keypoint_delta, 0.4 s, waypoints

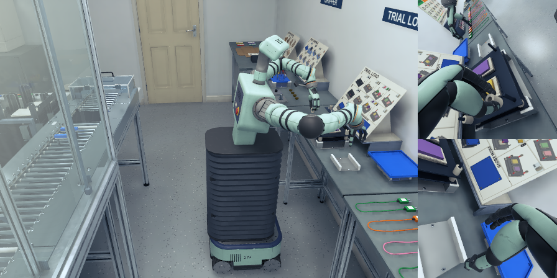R 668 736 1326, 0 100 0, 83 0 55, 66, tips 13 0 105, 18 78 105, 3 78 105. L 577 729 1722, 0 100 1, -31 -1 95, 10, tips 13 -28 105, 18 -51 105, 3 -51 105. Base. Camera 877, -1 47 88, 100 3 0

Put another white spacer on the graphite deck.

R500500500496500497504500502t500500500i500500500m500500500 L490502488502501488496500507t501486495i499508497m501504499 B500499500
